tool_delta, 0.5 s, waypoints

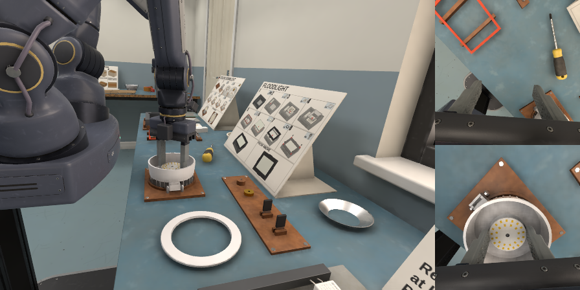R -105 245 579, 0 100 0, 92 0 -39, 56. L -167 97 842, 0 100 0, 89 0 -46, 80. Base. Camera 293, 2 31 95, 100 -6 0

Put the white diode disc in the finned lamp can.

R499501509500500500490 L500500500 B500500500
